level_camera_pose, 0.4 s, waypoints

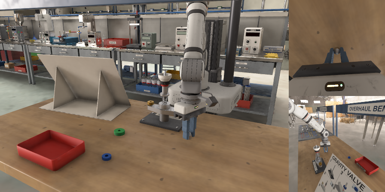R 149 380 726, 0 100 0, -77 0 -64, 20. Base. Camera 420, 0 31 95, 100 1 0
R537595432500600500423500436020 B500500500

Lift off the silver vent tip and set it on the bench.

R537599431500600500423500436014
